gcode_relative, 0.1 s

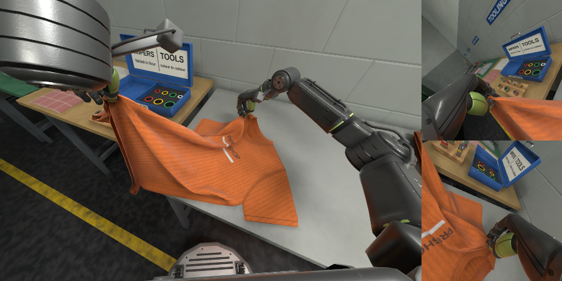R 615 -174 908, 3 2 -100, 76 65 3, 0, tips 17 41 122, 20 57 126, 5 54 124, -13 50 122, -28 52 109. L 390 183 1147, 31 21 -93, -78 -49 -38, 0, tips 12 -46 121, 22 -55 126, 2 -56 126, -12 -49 122, -28 -51 109. Base. Head -3 48. Camera 101 -5 1323, 67 -3 -74, -5 -100 0

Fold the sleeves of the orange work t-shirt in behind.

T1 G91 G1 X-5.6 Y-4.0 Z13.3 A0.0 B-0.1 C-1.0 S0.0
T2 G91 G1 X-0.7 Y3.3 Z2.6 A-0.3 B0.6 C-0.9 S0.0
